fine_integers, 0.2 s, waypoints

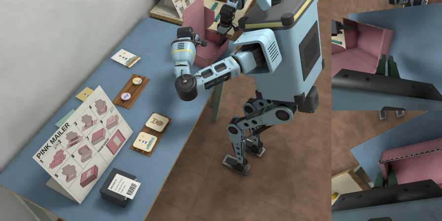R 382 -129 842, 0 -1 -100, -1 100 -1, 9. L 406 178 942, 0 -49 -87, -1 87 -49, 8. Base. Camera -253 1346 2041, 38 -52 -77, -81 -59 0
38156,-12925,84165,-119,31378,-136,892,40646,17769,94193,76,-30390,7879,820,0,0,0

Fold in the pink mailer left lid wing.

38220,-12999,83366,-114,31405,-215,6,42765,19936,94404,108,-29700,9898,20,-1,12,2
